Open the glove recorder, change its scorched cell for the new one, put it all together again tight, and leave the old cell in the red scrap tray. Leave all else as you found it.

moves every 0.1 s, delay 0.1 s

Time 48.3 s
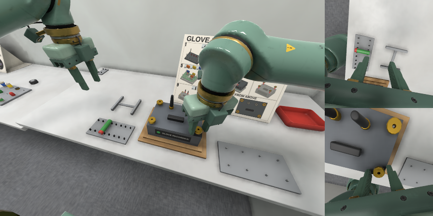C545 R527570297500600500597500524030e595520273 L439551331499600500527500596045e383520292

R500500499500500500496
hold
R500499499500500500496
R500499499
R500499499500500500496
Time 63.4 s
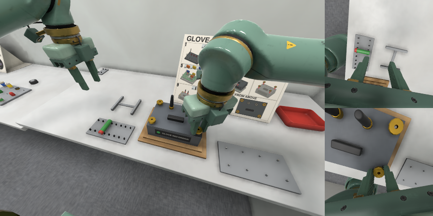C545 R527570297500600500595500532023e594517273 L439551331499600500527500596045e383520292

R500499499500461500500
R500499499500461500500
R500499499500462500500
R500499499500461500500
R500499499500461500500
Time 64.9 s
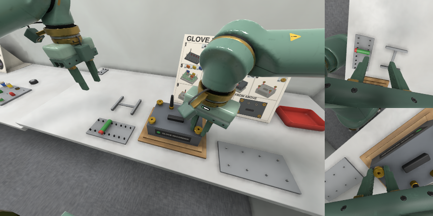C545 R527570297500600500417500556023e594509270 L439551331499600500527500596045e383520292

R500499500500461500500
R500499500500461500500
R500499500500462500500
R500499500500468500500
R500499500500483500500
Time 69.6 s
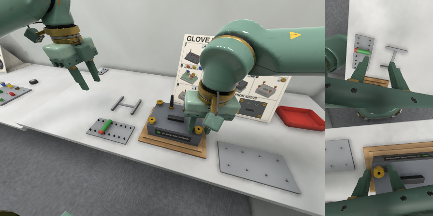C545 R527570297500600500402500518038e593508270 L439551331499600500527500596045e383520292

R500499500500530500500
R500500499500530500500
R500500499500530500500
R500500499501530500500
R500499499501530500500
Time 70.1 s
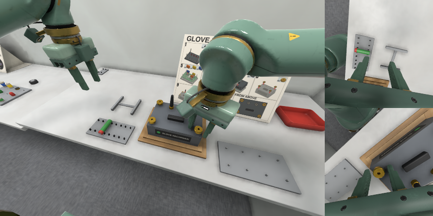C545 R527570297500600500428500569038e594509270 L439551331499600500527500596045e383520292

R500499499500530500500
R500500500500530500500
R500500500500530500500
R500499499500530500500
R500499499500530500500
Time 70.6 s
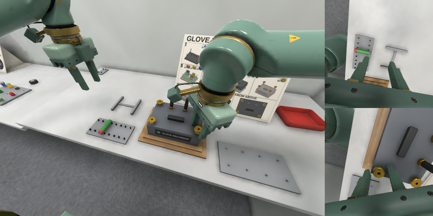C545 R527570297501600500478500597038e594510271 L439551331499600500527500596045e383520292

R500500499500530500500
R500500500500529500500
R500499500501529500500
R500499499501530500500
R500500499500530500500
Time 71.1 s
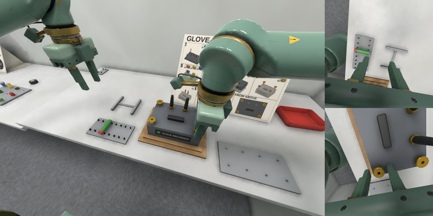C545 R527570297501600501534499594038e594512271 L439551331499600500527500596045e383520292

R500500499500530500500
R500499499500530500500
R500499499500530500500
R500500499500530500500
R500500500500530500500
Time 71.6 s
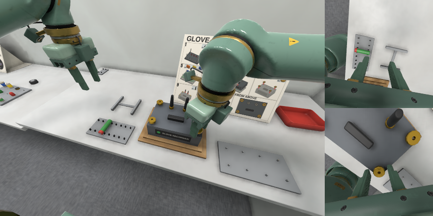C545 R527570297501600500584500554038e594515272 L439551331499600500527500596045e383520292

R500500500500530500500
R500499499500524500500
R500499499500512500500
hold
hold
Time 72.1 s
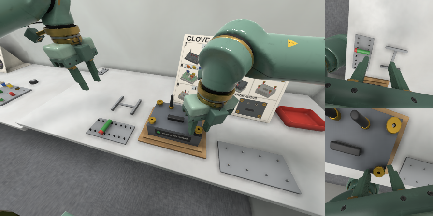C545 R527570297500600499597500523038e594516272 L439551331499600500527500596045e383520292

hold
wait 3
R500500499500500500496
hold
R500499500500500500496
hold
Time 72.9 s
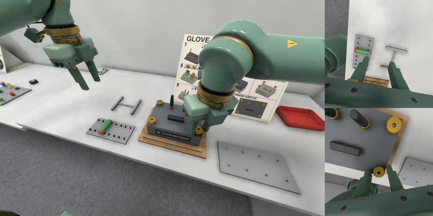C545 R527570297500600499597500523030e594516272 L439551331499600500527500596045e383520292

R499499499501500500496
R500500499
R500500499500500500496
hold
R500500500500500500496
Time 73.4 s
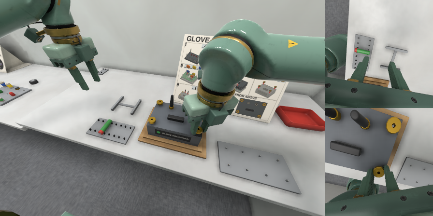C545 R527570297500600500597500523023e594516272 L439551331499600500527500596045e383520292

hold
hold
hold
hold
hold
R500499499
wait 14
R500499499500492500500
R500499500500477500500
R500499500500465500500
R500499500500461500500
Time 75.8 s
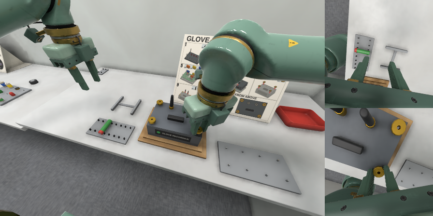C545 R527570297500600500592500539023e594515272 L439551331499600500527500596045e383520292

R500499499500461500500
R500499499500462500500
R500499499500462500500
R499499500500461500500
R499499500500461500500
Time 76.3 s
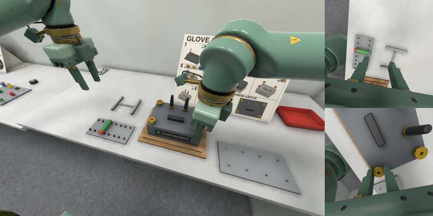C545 R527570297500600500541500591023e594512271 L439551331499600500527500596045e383520292

R500499500500461500500
R500499500500461500500
R500499500500462500500
R500499499500462500500
R500499499500461500500
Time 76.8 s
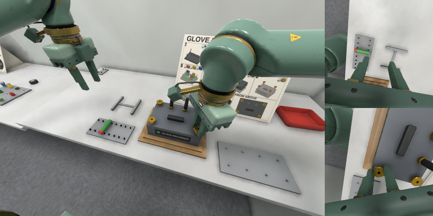C545 R527570297500600500468500595023e594510270 L439551331499600500527500596045e383520292

R500499499500461500500
R499499499500461500500
R499499499500461500500
R500499499500461500500
R500499499500462500500
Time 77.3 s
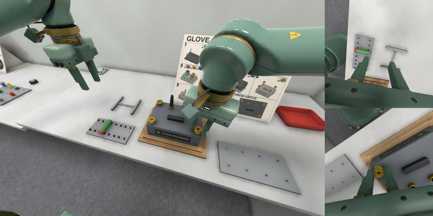C545 R526570298500600500409500541023e593508270 L439551331499600500527500596045e383520292

R500499499500462500500
R500499499500461500500
R500499499500468500500
R500499499500484500500
hold
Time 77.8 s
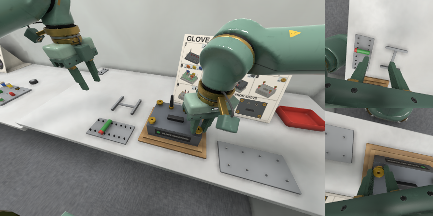C545 R526570297500600500402500480023e593507269 L439551331499600500527500596045e383520292

hold
hold
hold
hold
R500498499
hold
R500499499
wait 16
R500499499500500500515
hold
hold
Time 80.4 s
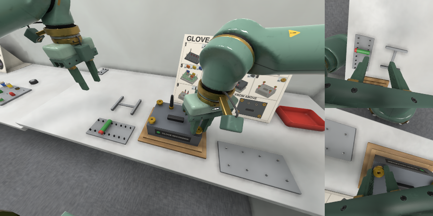C545 R526570297500600500403500476032e593506269 L439551331499600500527500596045e383520292

hold
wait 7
R500500500500500500496
hold
R500500499500500500496
R500499499
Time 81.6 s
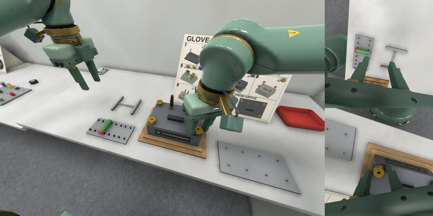C545 R526570298500600500403500476034e593507269 L439551331499600500527500596045e383520292

R500499499500500500496
hold
R500500499500500500496
hold
R500499500500500500496
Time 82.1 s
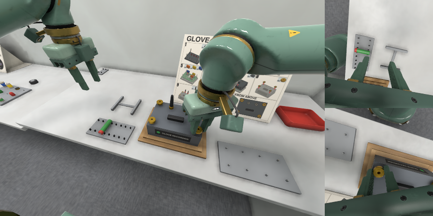C545 R526570297500600500403500476023e593507269 L439551331499600500527500596045e383520292

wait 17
R500499499500500500514
hold
hold
R500500500
hold
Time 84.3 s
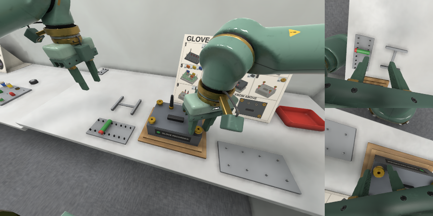C545 R526569297500600500403500476037e593506269 L439551331499600500527500596045e383520292

hold
hold
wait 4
R500499499500505500500
R500499499500517500500
R500500499500526500500
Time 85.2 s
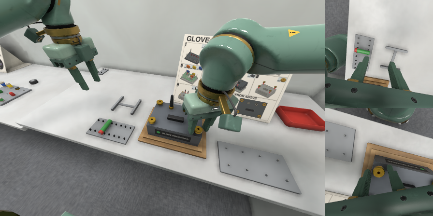C545 R526569298500600500401500483037e593507269 L439551331499600500527500596045e383520292

R500500499500529500500
R500499499500530500500
R500499499500530500500
R500499500500530500500
R500500500500530500500
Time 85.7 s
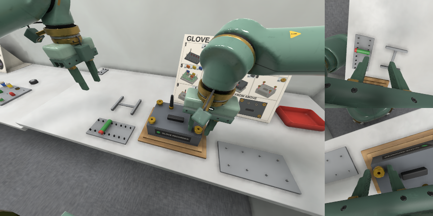C545 R526569298500600500410500544037e594508270 L439551331499600500527500596045e383520292

R500500500500530500500
R500499499500530500500
R499499499500530500500
R499500499500530500500
R500500500500530500500
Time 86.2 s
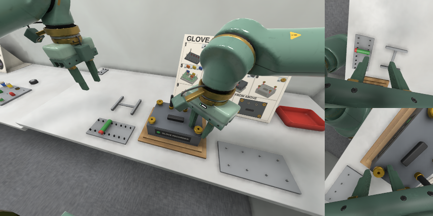C545 R526570297499600500444500583037e594509270 L439551331499600500527500596045e383520292

R500499500500530500500
R500499499500530500500
R500500499500530500500
R500500499500530500500
R500499499500530500500
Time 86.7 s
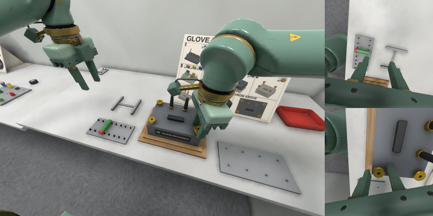C545 R527570297499600500499500600037e594511270 L439551331499600500527500596045e383520292

R500499500499530500500
R500500500499530500500
R500500499500530499500
R500499499500530499500
R500499500500530500500
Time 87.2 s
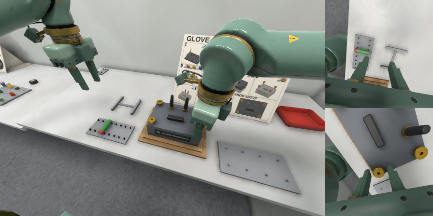C545 R527569297500600499559501581037e594512271 L439551331499600500527500596045e383520292

R500500500500530500500
R500500499500529500500
R500499499500529500500
R501499499500530500500
R500500499500526500500
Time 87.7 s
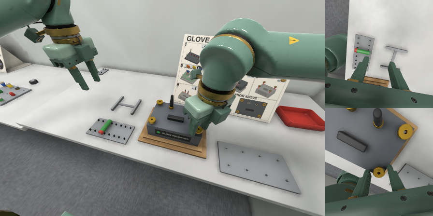C545 R527569297499600499591501541037e595514272 L439551331499600500527500596045e383520292

R499500499500513500500
hold
hold
hold
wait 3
R500499500500501500496
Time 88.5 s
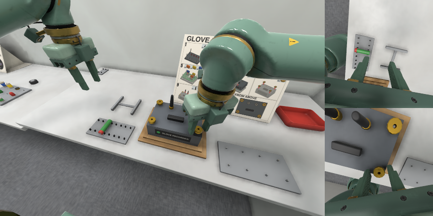C545 R526570297499600499597501524037e595515272 L439551331499600500527500596045e383520292

hold
R500500499500500500496
R500500499
R500499499500500500496
R500499500
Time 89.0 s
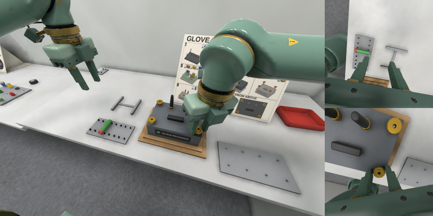C545 R526570297499600499597501524029e595515272 L439551331499600500527500596045e383520292

R500500500500500500496
hold
R500500499500500500496
hold
hold
hold
hold
hold
hold
hold
R500499500
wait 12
R500499499501497500500
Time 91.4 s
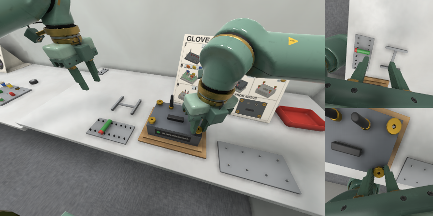C545 R527569297499600499597501524023e595515272 L439551331499600500527500596045e383520292

R500499499501491500500
R500499499500487500500
R500499499500486500500
R500499499500485500500
R500499499500485500500
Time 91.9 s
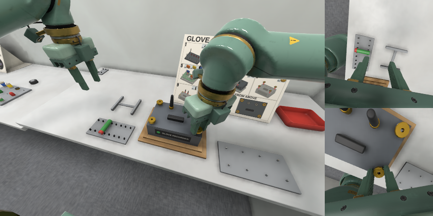C545 R527569297499600499591501542023e595514272 L439551331499600500527500596045e383520292

R500499499500485500500
R500499499500485500500
R500499499500485500500
R500499499500485500500
R500499499500485500500
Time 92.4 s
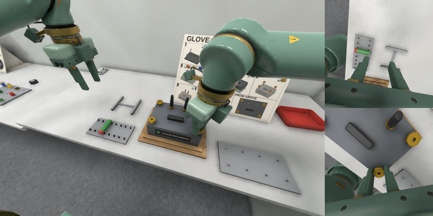C545 R527569297499600499572501569023e594513271 L439551331499600500527500596045e383520292

R500499499500485500500
R500499499500485500500
R500499499500485500500
R500499499501485500500
R500499499501485500500
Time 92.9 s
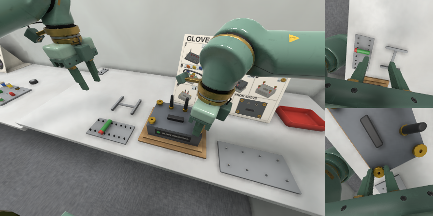C545 R527569297500600499552501586023e594512271 L439551331499600500527500596045e383520292

R500499500500485500500
R500500500500485500500
R500500499500488500500
R500499499500494500500
hold
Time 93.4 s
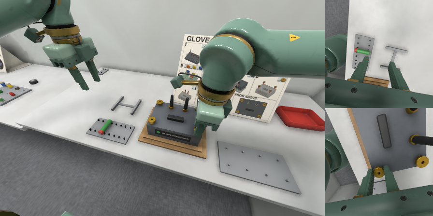C545 R527569297500600499528501596023e594511271 L439551331499600500527500596045e383520292

hold
R500500499500499500500
R500500499500487500500
R500499499500473500500
R500499499500466500500
R500499499500464500500
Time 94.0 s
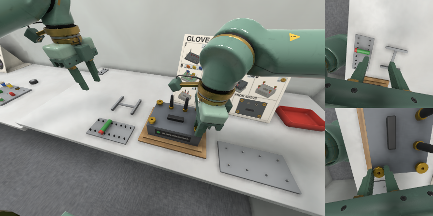C545 R527569297500600499501501600023e594510270 L439551331499600500527500596045e383520292

R500499500500464500500
R500499500500464501500
R500500499500464501500
R501500499501464500500
R501499499501464500500
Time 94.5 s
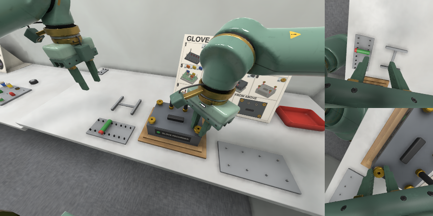C545 R527569297499600499442500581023e594509270 L439551331499600500527500596045e383520292

R500499499500464500500
R500499499500464500500
R500499500500464500500
R501499500500464500500
R500500499500464500500
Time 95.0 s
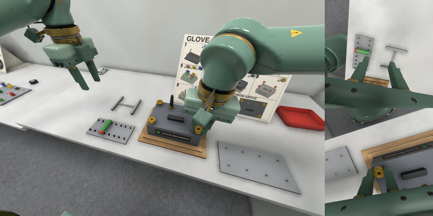C545 R526569297499600500403500525023e593507269 L439551331499600500527500596045e383520292

R500500499501465500500
R500499500501476500500
hold
hold
R500499499500500500500
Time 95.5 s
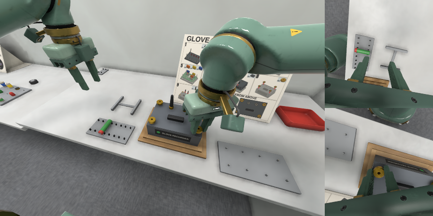C545 R526569297499600500403500476023e593506269 L439551331499600500527500596045e383520292

hold
hold
R500499500
R500498500
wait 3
R500498499
hold
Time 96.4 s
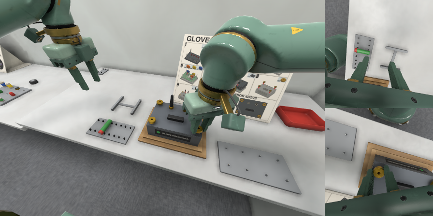C545 R526569297499600500403499476023e593506269 L439551331499600500527500596045e383520292

R500498499
hold
R500498500
hold
hold
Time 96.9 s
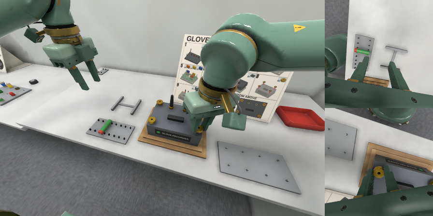C545 R526568297499600500403499476023e593506269 L439551331499600500527500596045e383520292

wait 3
R500491499500500500504
R501483499501501499500
R504484497501505499500
R506491495500510500500
R509497494500513500500
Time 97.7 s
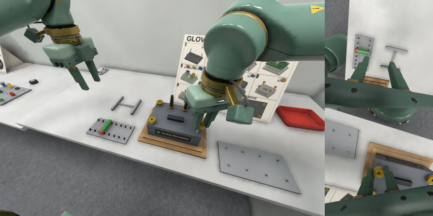C545 R527563297500600501402500481023e594502266 L439551331499600500527500596045e383520292

R510500494500514500500
R510501493499515500500
R510502493499515500500
R510502493500514500500
R510502493500514500500
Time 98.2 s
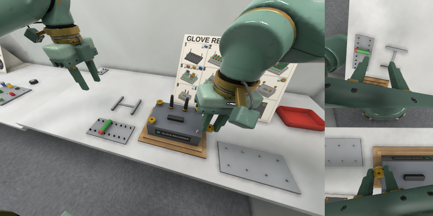C545 R532563294500600500400500506023e598503264 L439551331499600500527500596045e383520292

R510501493500515499500
R510501494500515499500
R510501494500514500500
R510502493500515500500
R510502493500515500500
